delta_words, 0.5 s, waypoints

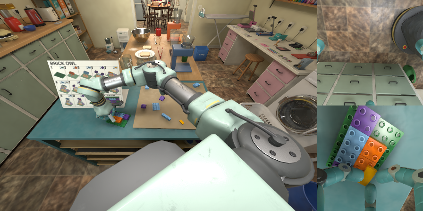R -278 531 346, 2 100 4, -29 5 -95, 18, tips 0 -19 133, 14 9 132, -13 8 133. L -537 343 -20, 0 100 0, 85 0 53, 142, tips 0 82 147, 71 -41 147, -71 -41 147. Base. Head -32 50. Camera 1438, 0 77 64, 100 0 0

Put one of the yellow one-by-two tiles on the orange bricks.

R down 9 near 1 tipaway 0 close 1t500501500i500500500m500499500 L right 0 B500500500 E500500
